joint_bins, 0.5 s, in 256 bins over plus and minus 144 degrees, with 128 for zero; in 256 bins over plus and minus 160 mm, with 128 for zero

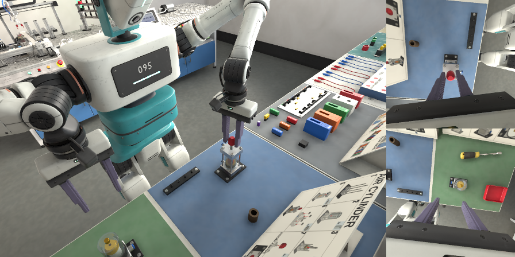R joints 139 73 -121 134 -69 92 63, 304 -288 233, 0 0 -100, -8 -100 0, 71. L joints 129 28 -131 118 -65 59 168, 382 134 161, 0 1 -100, -99 -14 0, 33. Torso joints 334. Base. Camera 696 -318 684, -57 51 -65, 71 70 -7

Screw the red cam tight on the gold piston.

128 128 128 128 128 128 128 142 128 128 128 128 128 128 128 0 128 128 128 128
